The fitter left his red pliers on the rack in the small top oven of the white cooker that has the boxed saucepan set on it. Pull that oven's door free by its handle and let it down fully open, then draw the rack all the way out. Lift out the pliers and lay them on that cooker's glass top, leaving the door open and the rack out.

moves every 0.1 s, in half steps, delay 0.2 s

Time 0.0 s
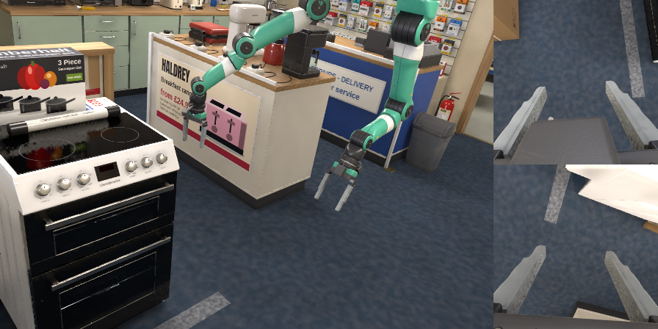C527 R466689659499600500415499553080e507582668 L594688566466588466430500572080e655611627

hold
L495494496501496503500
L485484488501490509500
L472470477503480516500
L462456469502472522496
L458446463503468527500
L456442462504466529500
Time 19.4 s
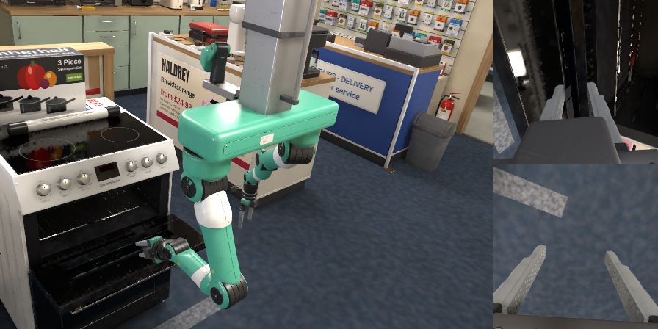C527 R534789669500600502550499587080e544682629 L431747555441554560463416538030e511709474

L411492591508500507505
L410492593508500507500
L410492593508500507500
L413494591508500507500
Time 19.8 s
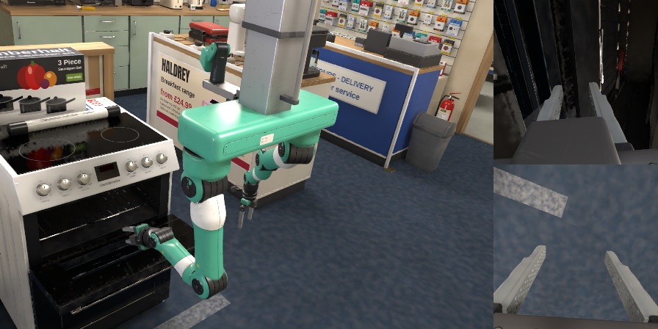C527 R534790669500600502550499587080e544682629 L416745570439548563466412534035e497714488

L414500588506500507500
L421514580
L431526570501500503494
L448530555
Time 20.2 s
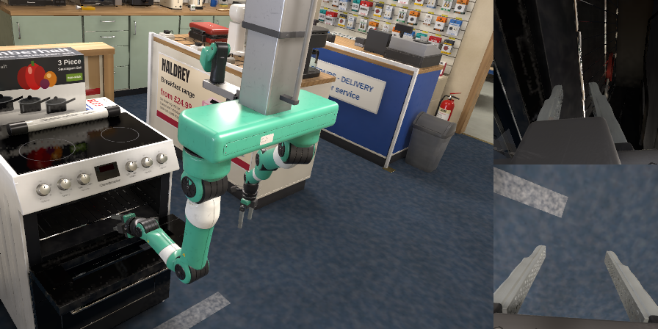C527 R534789669500600502550499587080e544682629 L401745586437543564470410531035e482715503

L461526541
L476518525
L486510514
hold
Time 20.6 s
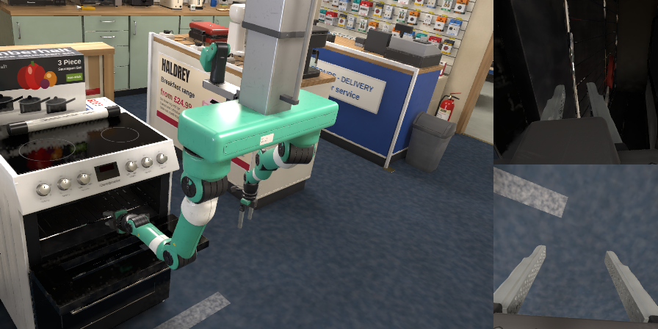C527 R534789669500600502550499587080e544682629 L393749594437543565470410531029e475713510

hold
hold
L500502500500500500471
hold
hold
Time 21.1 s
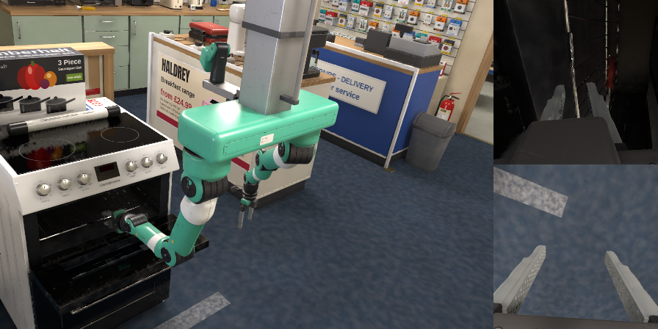C527 R534789669500600501550499587080e544682629 L392750595437543565470410531029e473712512

hold
hold
hold
hold
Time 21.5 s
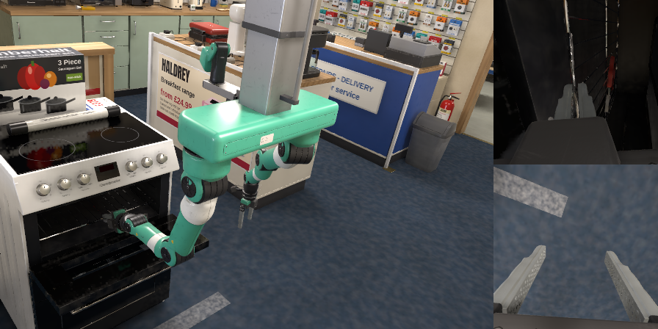C527 R534789669500600501550499587080e544682629 L392750595437543565470410531006e473712512

hold
L510502491
L520502480
L541502460
L558502442
L575502423
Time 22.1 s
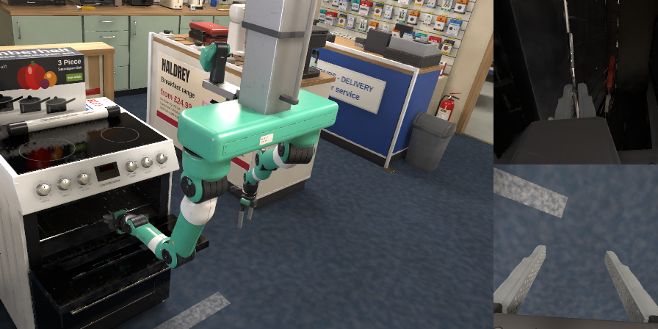C527 R534789669500600501550499587080e544682629 L394750592437543565470410531006e476713509

L587502411
L596502403
L599502400
L599502400
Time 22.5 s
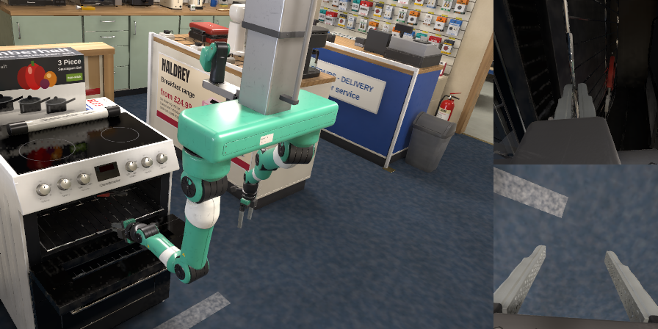C527 R534789669500600501550499587080e544682629 L408750578437542565470409530006e490715495

L599502400
L596502403
L592502408
L579500420
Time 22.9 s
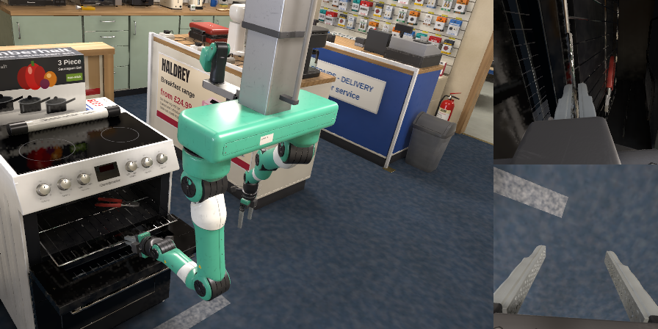C527 R534789669500600501550499587080e544682629 L423750563436542565471409530006e502713482

L568500431
L554500445
L543500458
L527500474
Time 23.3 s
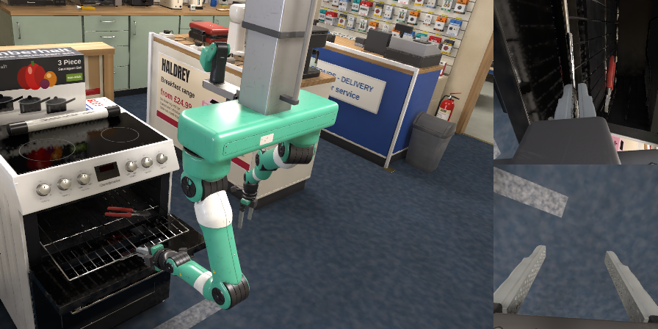C527 R534789669500600501550499587080e544682629 L436750550437542565471409530006e515706469

hold
hold
hold
hold
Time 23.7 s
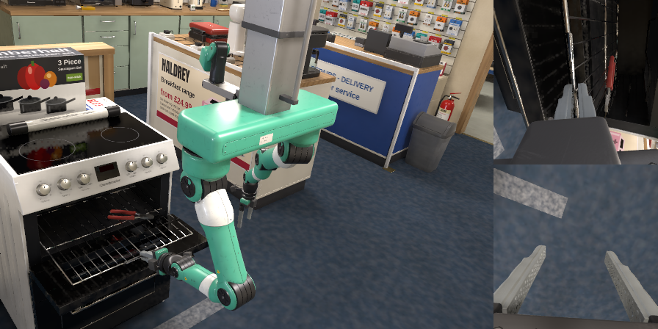C527 R533789669499600502550499587080e544682629 L439750547436542565471409530006e519702465

L506502496500500500518
L503498497
L516488485
L522474476
L522470480499504508500
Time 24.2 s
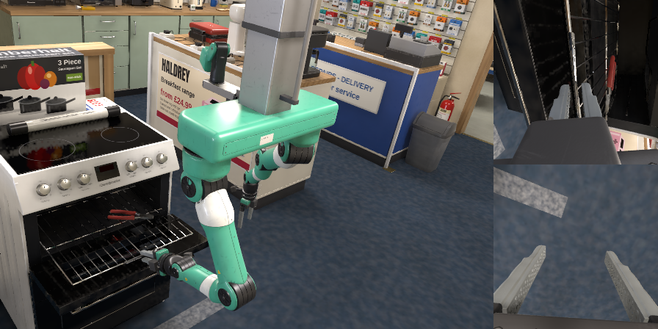C527 R534789669500600501550499587080e544682629 L440750546437542565470409530022e519702465

L513470494497510518500
L502470511498514529500
L495470519496514533500
L496472522496514535500
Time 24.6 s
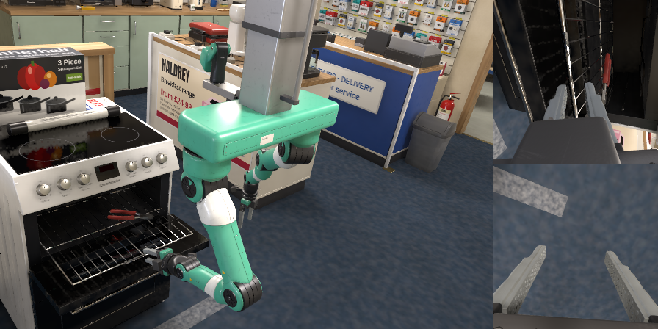C527 R534790669500600501550499587080e544682629 L443746543436540566475409532024e522698462

L496474522496514535500
L497482518497510525500
hold
hold
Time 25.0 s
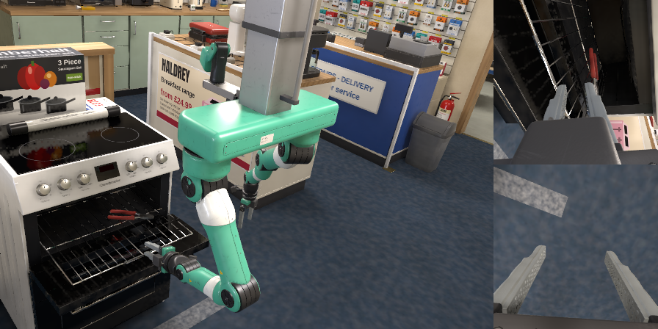C527 R534789669500600501550499587080e544682629 L442741546435529570496406535024e521699461

hold
L499498502499502502506
L498490512497504514500e484506496
L495482524495508526507e469510493
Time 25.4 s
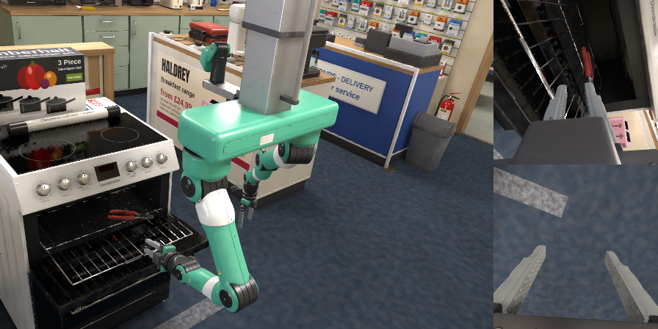C527 R534789669500600501550499587080e544682629 L442739548435526572503407536024e520700462

L493478531493508531500e448514485
L491480535490506533507e432516481
L491480541486502531500e442518496
L489484547480498531508
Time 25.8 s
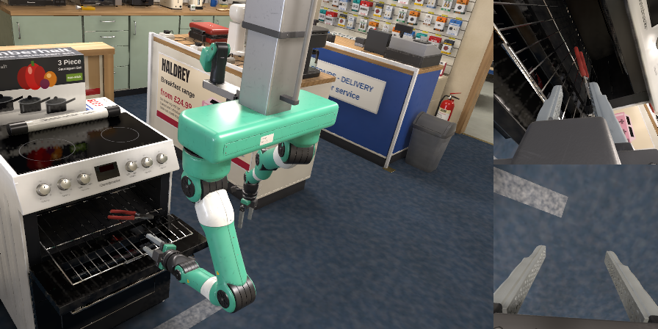C527 R534789669500600502550499587080e544682629 L442737551436520574515409537036e518701462

L485484558476492530500
L482494570469488527509
L480508582459484519500
L481508591457480512508
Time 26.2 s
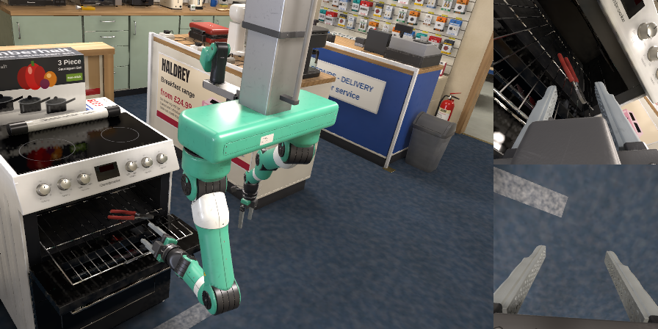C527 R534789669500600501550499587080e544682629 L439731558434510574533415541051e507705461

L480506593461476502500
L480508593462474494506
L481510591462474488500
L483510586461476485500
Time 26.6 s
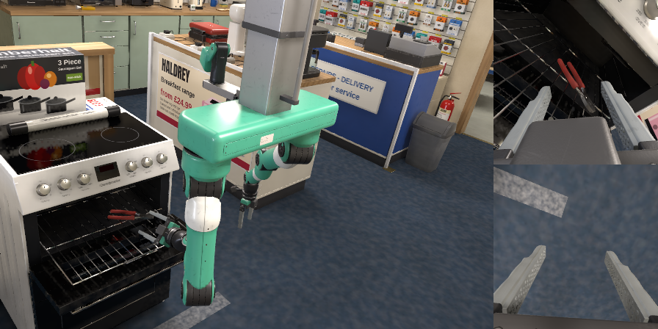C527 R534790669500600502550499587080e544682629 L435732573425520563534430563068e492712475

L484510577459476483500
L485512569460478481500
L486512561460478481500
L486512555462480482505
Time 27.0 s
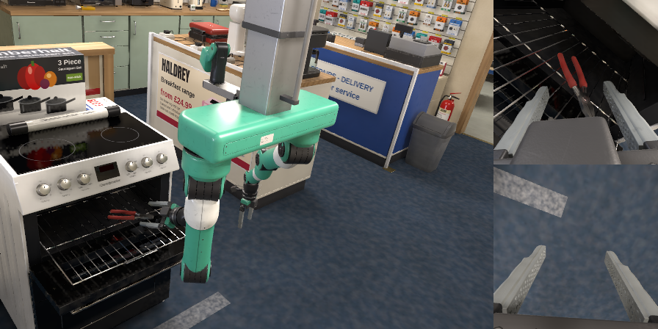C527 R534790669500600502550499587080e544682629 L432734590418540541516447583074e488714508

L489510547459480483500
L493512542459482485500
L494510534456486486500
L497508526455488488497
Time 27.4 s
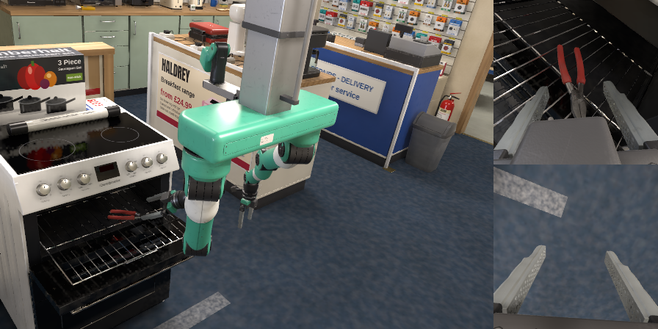C527 R534790669500600502550499587080e544682629 L430736598419554523502464593076e486709525

L496502516459490489500
L498496510467492492500
L499494504476494495500
hold
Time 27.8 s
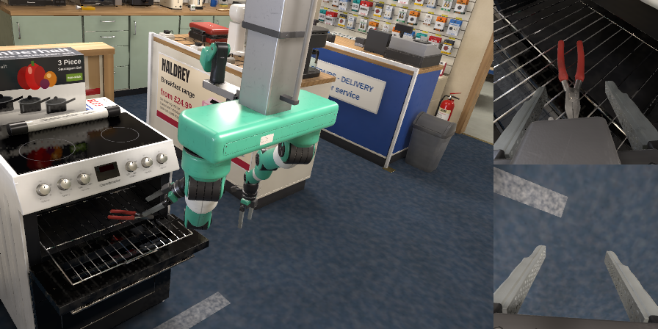C527 R534789669500600502550499587080e544682629 L429738604422563501493490599076e484698544

hold
hold
hold
hold
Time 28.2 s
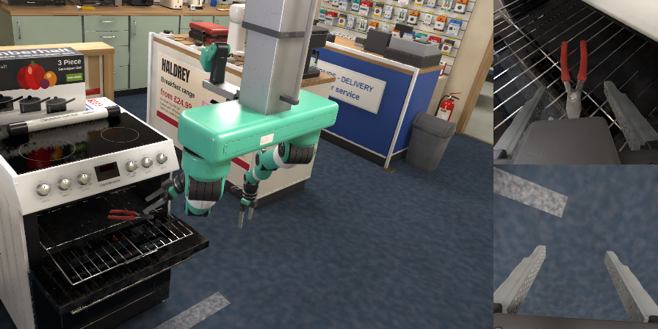C527 R534789669500600501550499587080e544682629 L429737604424564492490500599076e483692550

hold
L490508498
L476516495501502498500
L460524494501504498500
L450530490500506500500
L444534490500506500500
